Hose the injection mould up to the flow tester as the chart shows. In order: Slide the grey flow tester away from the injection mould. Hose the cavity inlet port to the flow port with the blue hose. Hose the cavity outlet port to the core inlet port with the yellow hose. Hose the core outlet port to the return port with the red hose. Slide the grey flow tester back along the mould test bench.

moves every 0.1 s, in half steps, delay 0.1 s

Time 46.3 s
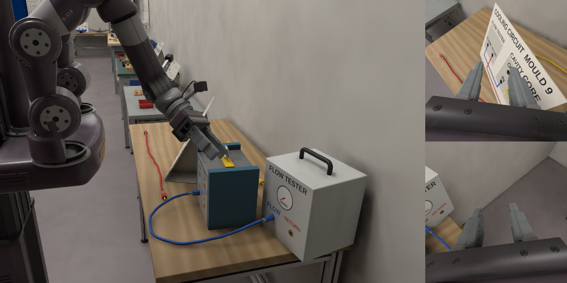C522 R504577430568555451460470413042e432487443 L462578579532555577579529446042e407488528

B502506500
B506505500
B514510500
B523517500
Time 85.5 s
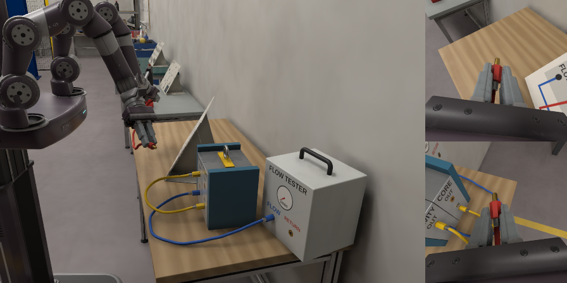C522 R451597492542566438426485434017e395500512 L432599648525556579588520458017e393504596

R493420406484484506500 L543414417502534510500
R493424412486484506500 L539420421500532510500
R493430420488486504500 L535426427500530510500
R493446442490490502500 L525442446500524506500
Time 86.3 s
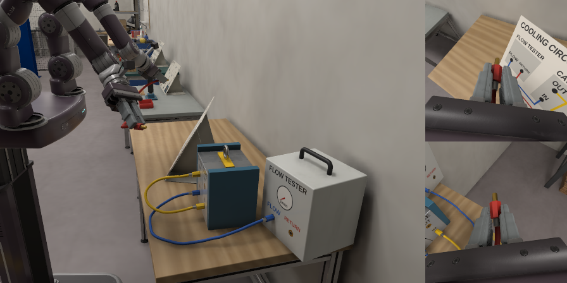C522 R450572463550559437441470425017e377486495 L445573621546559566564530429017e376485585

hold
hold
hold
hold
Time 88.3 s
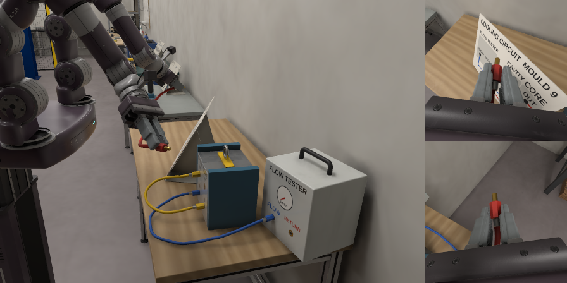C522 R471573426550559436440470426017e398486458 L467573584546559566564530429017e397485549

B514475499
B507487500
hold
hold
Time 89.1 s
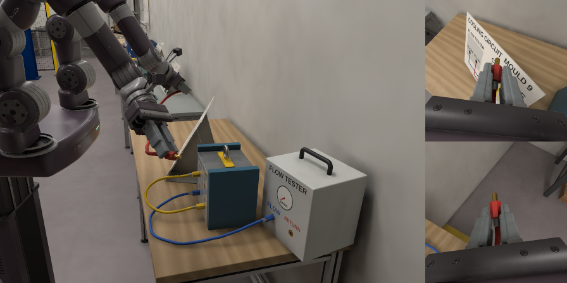C522 R476572416550558436440470426017e404486447 L473573574547559566563529429017e404485538

hold
hold
hold
hold
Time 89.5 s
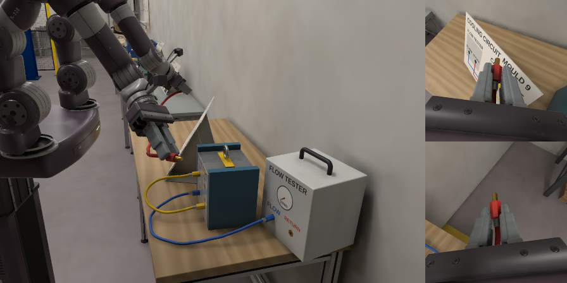C522 R477573415550559436440470426017e404486447 L473573573547559566563530429017e404485538

R508508502500496500500 L500504484500502500500
R520522508500490502500e528508503 L501514464500506498500e514502488
R538542517498482502500e550520505 L505526438498510498500e522506480
R555562525498474502500e564536507 L508536416496514498500e525514467
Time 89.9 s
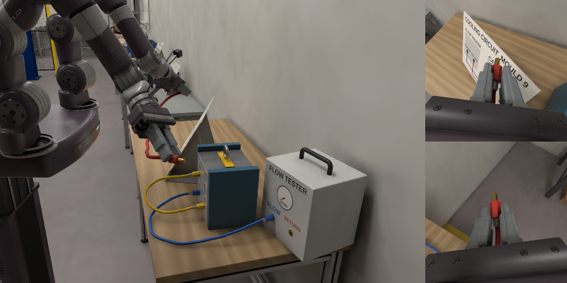C522 R479575416552559438443470424017e407487447 L473574570548558565562529427017e405486536

R569574530498468504500e570548504 L510544396496516496500e531520457
R573578532498464504500 L509548386494518496500
R573584534498462504500 L507550384494518496500
R571582536498462504500 L507550384494520496500
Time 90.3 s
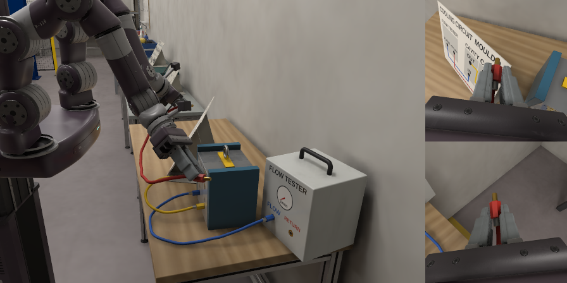C522 R493590422562559448461466415017e423497449 L476583548557559558555526420017e412490527

R571582538498462504500 L507550384496520496500
R575586538498462504500 L505552382494520496500
R573584538500462504500 L507550382494520496500
R569582536500462504500 L507550384494520496500
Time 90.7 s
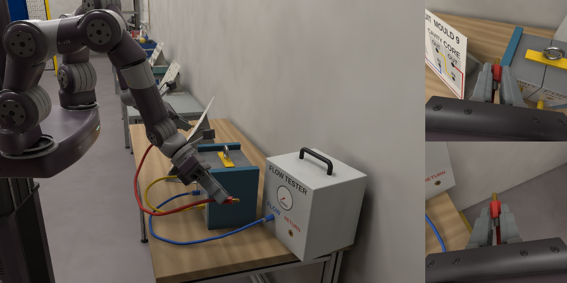C522 R510610430571561464487462408017e437513448 L478594523566558548544522413017e417499512

R569580536498464504500 L508552390494518496500
R569580538498464504500 L506556400494518496500
R569582538498462504500 L504570422496518496500
R565578537498464504500 L501584446496518498500
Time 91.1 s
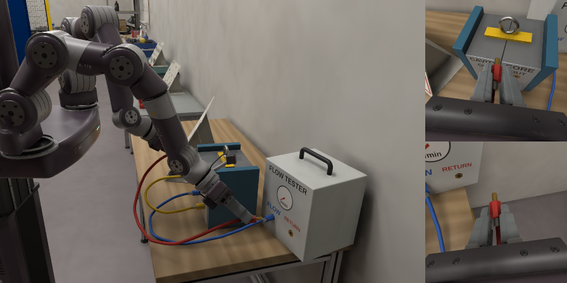C522 R527629438575563483513460409017e448532446 L480606498573557537533518407017e419511497

R561574537498466504500 L499592472496514498500
R555566533498470504500 L498590492496512498500
R539546523498478502500 L498568500496510498500
R520524514500486500500 L496542502
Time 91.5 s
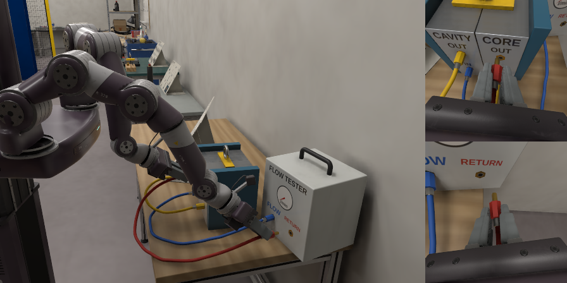C522 R541646445575566500536460416017e455552444 L481626490578556529523516404017e422528490

R506508508 L496520504
hold
R498498502
L498498502
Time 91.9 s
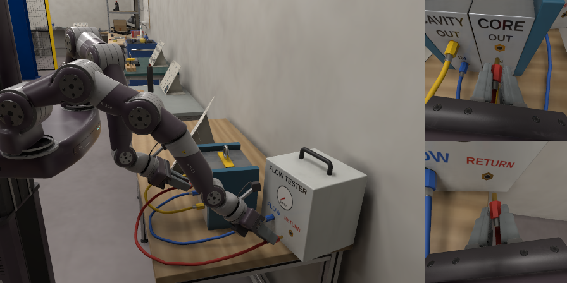C522 R544649446575566505541460418017e457557444 L481632490579556526521515403017e423533489

hold
hold
R498496502 L498498502
R500494504
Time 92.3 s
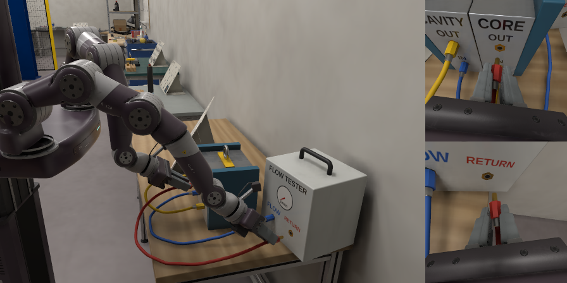C522 R544650446575567505541460418017e457557444 L481632490579556526521515403017e423533489

hold
hold
hold
R502498508 L508502504500502500500
R508500514 L516504504
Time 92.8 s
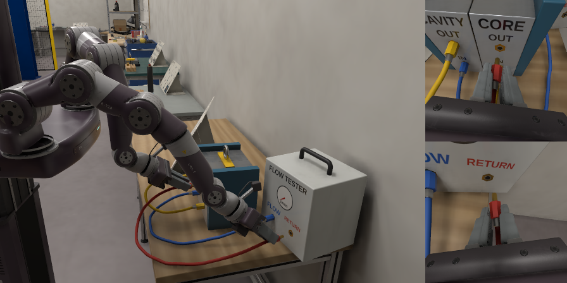C522 R544649447575566505541460418017e457557444 L481632490579556526521515403017e423533489

R512500518498500500500 L522504506498502500500
R514502520 L522504506
R516498516 L520502506
R514498512 L518500506
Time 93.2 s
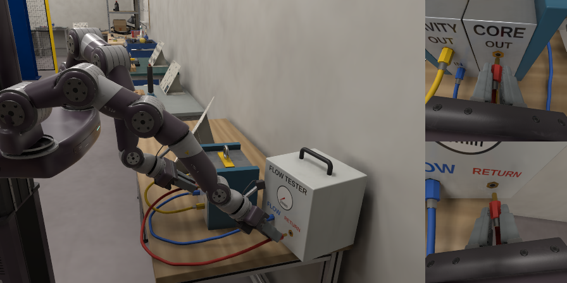C522 R548650450574567504542459419017e457560446 L486633491579556525520515403017e426535491

R512496512 L514498506
R512498510 L510498504
R512498508 L508500504
R508498506
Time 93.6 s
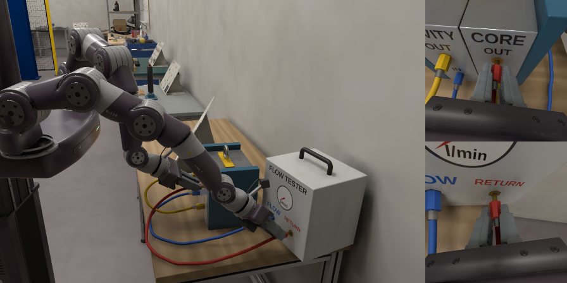C522 R551650452574567504542459419017e458563447 L489633492579556525520515403017e428535492

hold
hold
hold
R506496508 L510500504
R514496512 L516500506
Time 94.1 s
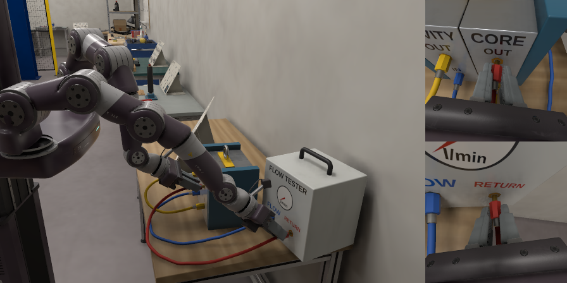C522 R552650452574567504542459419017e458564447 L489633492579556525520515403017e428535492

R520496514 L522500506
R522496513 L526500507
R524498515 L530500507
R526498517 L532500507
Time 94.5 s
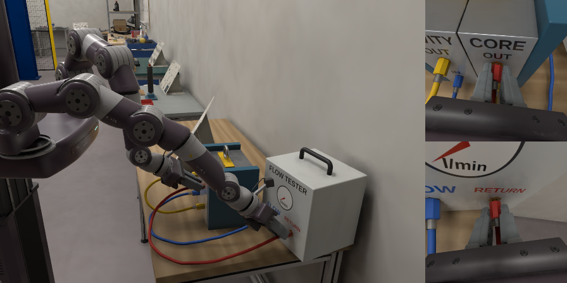C522 R553650453573568504542460419017e459567448 L491633492578557525520515403017e430536493

R522498515e506504504 L524500505
R512498510e508490502 L518500504
R500498504 L506500502
R490498500 L496500500
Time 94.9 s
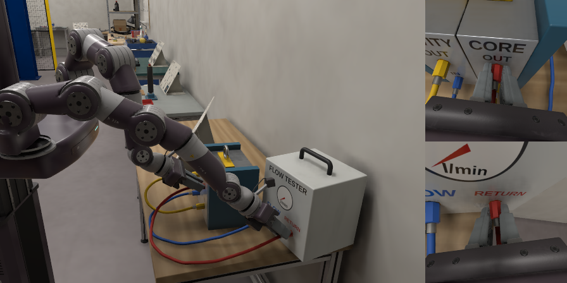C522 R555650454574567504541459419017e460567448 L492633492578557525520515403017e430536494

R488498500 L494500500
L494500502
R490498500 L494500502
hold
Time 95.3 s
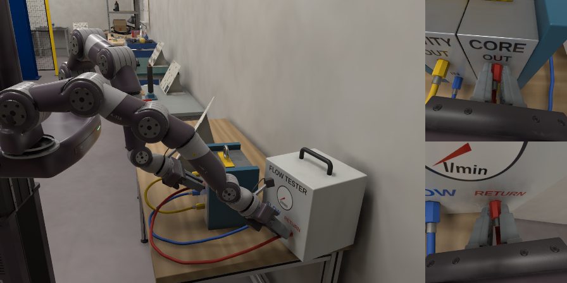C522 R555650454575566505541459419017e460564448 L492633492579556525520514403017e429536493

hold
L492500500
L490500500
hold
hold
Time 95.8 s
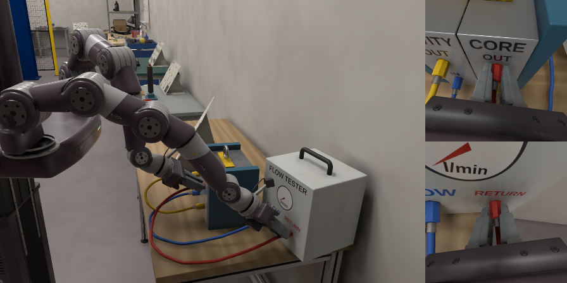C522 R555650454575566505541459419017e460564448 L492633492579556525520514403017e429536493

R494494500500500500500 L496496500500500500500
hold
hold
R494496500
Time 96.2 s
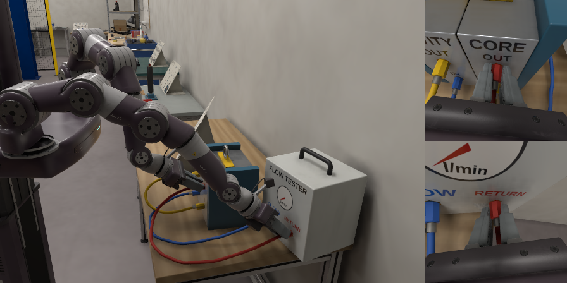C522 R555650454575566505542459419017e460564448 L492633492579556525521515403017e429536493

R494496500500500498525 L494496500500500500525
hold
R494496500 L496498500
hold
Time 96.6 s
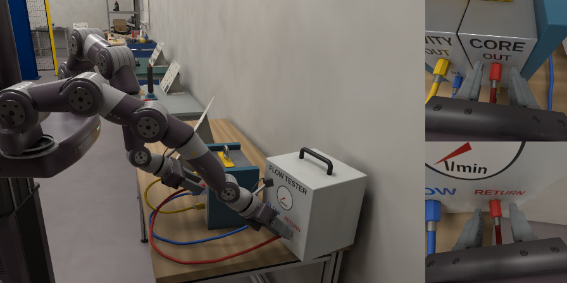C522 R554649453575566505541459419042e460564448 L491633492579556525521515403042e429536492

R498498502 L498498502
R492496502500500502500 L492496500
R484486502 L486486496500502502500
R478468506 L480470492
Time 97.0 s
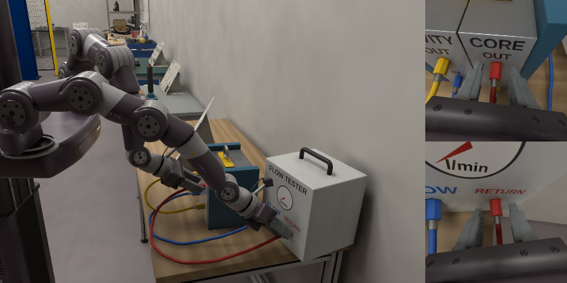C522 R553649453575566505542459419042e460563448 L490632492579556525520515403042e429535492

R470452513500502500500 L474454493500500500500
R462436515500504500500 L470442501500498500500
R452426513500510498500 L470436517502494500500
R440424505500520496500 L475434545502490500500
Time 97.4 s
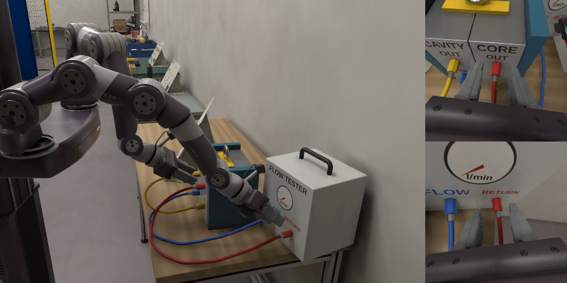C522 R546638456575566503539459418042e458550449 L485622491578557525520515403042e424526493

R428426498502528496500 L480438572504486502500
R416424492502536496500 L484442598506480504500
R408424488502542494500 L486444610506478502500
R406422486502544492500 L487444612506480502500
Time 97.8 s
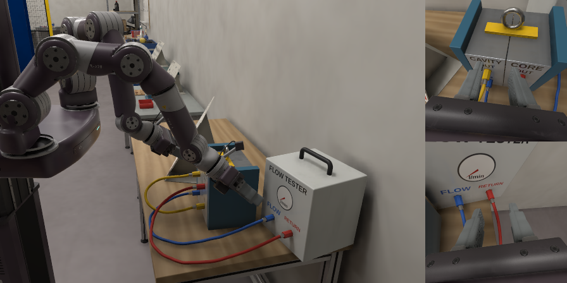C522 R530621455577562488518460410042e450529455 L481609508574557535530518406042e421513501

R406422486502544492500 L484444610506480502500
R406424482504542494500 L484444610506478502500
R409428474502540494500 L484444610506478504500
R419434460502538494500 L484446608508478504500
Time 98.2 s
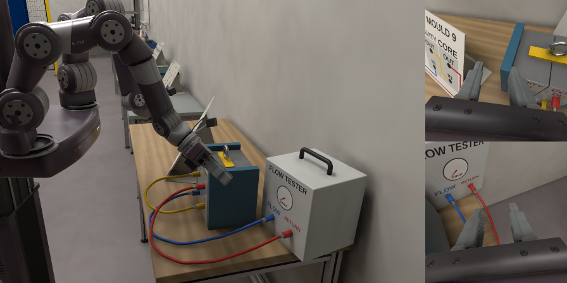C522 R509605451574559466487463408042e437512461 L478597532567557547543522412042e418502515

R425438444502536494500 L484446608508478502500
R428440430502534496500 L484442610506478502500
R428442420502532496500 L482444608506478502500
R428442416502530494500 L484450598506480502500
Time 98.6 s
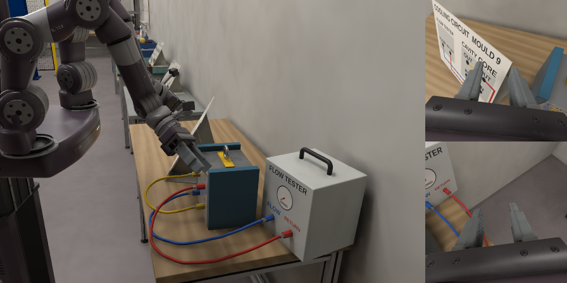C522 R493591438566557450463466413042e425499458 L475585556558557559555526421042e412493529

R432444420500530496500 L486458580506484502500
R438450427500528496500 L489468556506488502500
R449458439502524496500 L493480534
R465470457500516498500 L496490514502496500500
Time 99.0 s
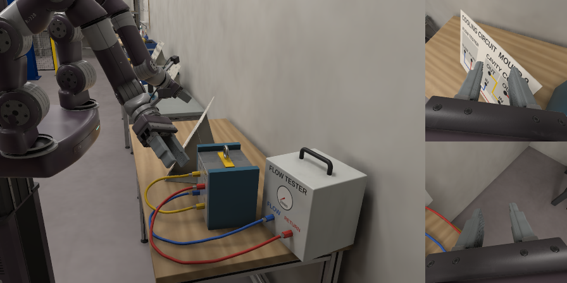C522 R479580422557555439446470422042e412490451 L472578571551556566562530427042e407488536

R477482474500510500500 L498496504
R490492488500506500500
hold
hold
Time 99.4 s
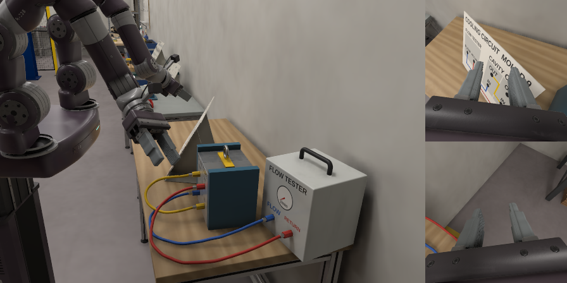C522 R475577417553555436441470425042e407487448 L472577572550555567563530428042e407488536

hold
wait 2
R498500498
hold
hold
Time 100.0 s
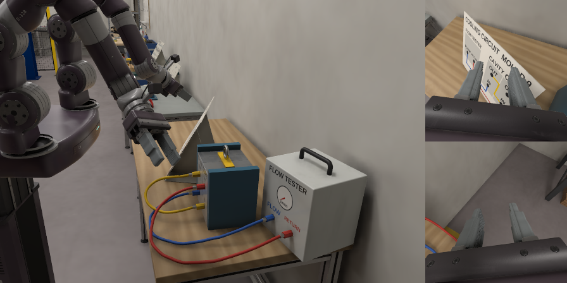C522 R476577417553555436441470425042e408488448 L472577572550555567563530428042e407488536

hold
B505500504
B514500513
B525501523
B536501531
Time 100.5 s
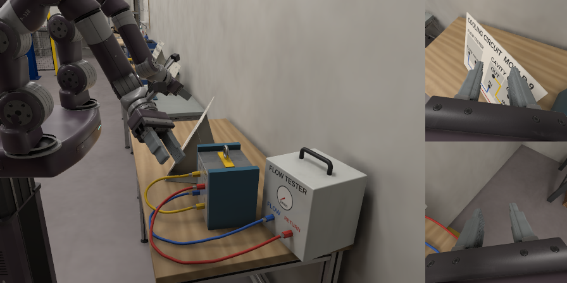C522 R480577420555555437442470424042e411488449 L472577574548555568565530430042e409488537

B546502539
B553503547
B558503551
R496498504 B561503554
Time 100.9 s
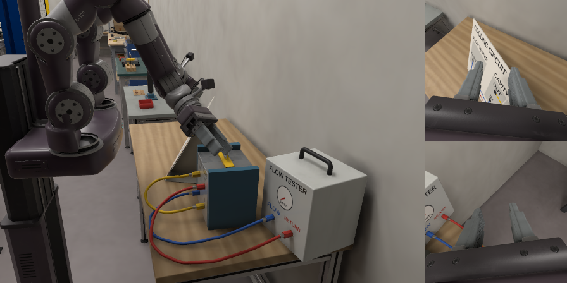C522 R511577437562555445453470417042e435488456 L484577589539555574573530439042e422488543

B561504555
R498498502 B560504554
B556503550
B551502545
